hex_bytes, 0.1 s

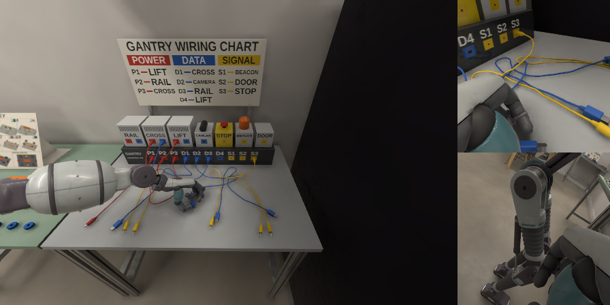R 471 594 -227, 0 100 -4, -100 0 2, 12, tips 24 36 133, 26 81 136, 8 54 93. L -146 601 417, 36 88 -31, -64 -1 -77, 15, tips 24 -33 133, 26 -83 135, 8 -54 92. Base. Head 0 37. Camera 606, 0 60 80, 100 0 0

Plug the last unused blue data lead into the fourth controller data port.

800800800800800800E758008008008008008008008008008217F87D8800800800DFF800800800800800800800800800800800800800800
